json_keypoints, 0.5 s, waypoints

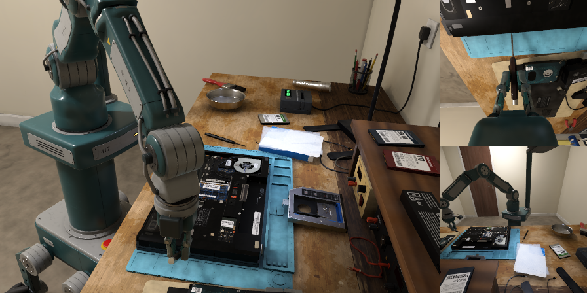R 565 -251 80, 0 0 -100, 93 37 0, 11. Camera 847 -595 540, -45 75 -49, 85 53 3
{"arm": {"points": [565.4, -250.2, 199.7, 550.6, -256.2, 79.8, 579.3, -244.9, 79.7]}}

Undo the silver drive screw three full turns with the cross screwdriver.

{"arm": {"points": [548.8, -207.7, 228.9, 538.5, -211.0, 109.0, 557.1, -203.6, 108.9]}}
